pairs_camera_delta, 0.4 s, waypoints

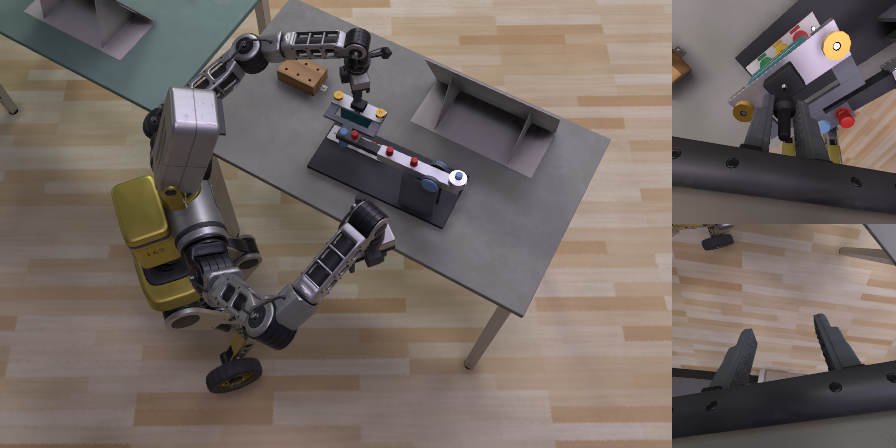R 66 84 1515, 1 44 90, 93 -33 15, 59. L 57 -361 1901, 1 44 90, 20 88 -44, 21. Base. Camera 1826, -1 -44 -90

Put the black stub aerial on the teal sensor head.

R: position x=+0 y=+0 z=+0 | L: position x=+5 y=+1 z=+7 rotation rx=+0.0 ry=+0.1 rz=+0.1 grip=-21 | base forward=+0 left=+0 turn_left=+0.0
